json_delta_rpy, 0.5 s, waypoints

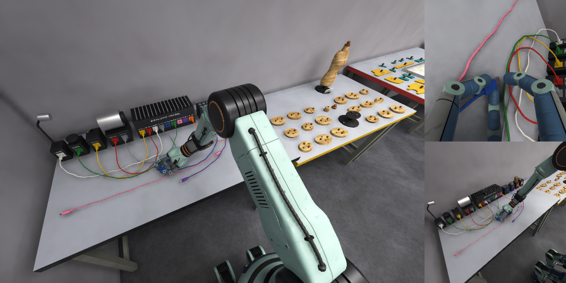R 531 248 20, 13 80 -59, 90 15 41, 21, tips 0 -16 148, 20 11 147, -15 6 147. Base. Camera 47 181 681, 62 -24 -75, -37 -93 0

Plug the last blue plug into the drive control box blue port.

{"arm": {"position": {"x": 4.3, "y": 1.4, "z": 12.3}, "rotation": {"roll": 0.0, "pitch": 0.2, "yaw": 0.0}, "grip": 0.04, "thumb": {"thumb_x": 0.0, "thumb_y": 4.1, "thumb_z": -2.0}, "index": {"index_x": 0.3, "index_y": 0.0, "index_z": 0.6}, "middle": {"middle_x": 4.2, "middle_y": -11.1, "middle_z": -4.3}}, "base": {"forward": 0.4, "left": 0.0, "turn_left": 0.0}}
